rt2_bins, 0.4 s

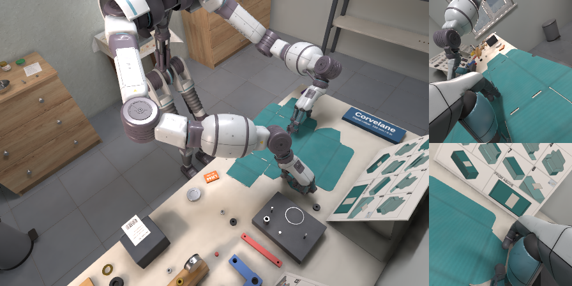R 854 -155 6, -10 0 -99, 99 0 -10, 21, tips 24 29 133, 25 87 135, 8 54 93. L 702 143 25, 7 -9 -99, 1 100 -9, 113, tips 21 9 153, 30 -124 154, 6 -125 155. Base. Camera 1032 -675 907, -49 41 -77, 73 67 -10

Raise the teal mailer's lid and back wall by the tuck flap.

0 127 126 128 128 128 128 210 128 128 128 128 128 128 128 128 128 126 125 128 128 128 128 16 128 128 128 128 128 128 128 128 128 128 128 128
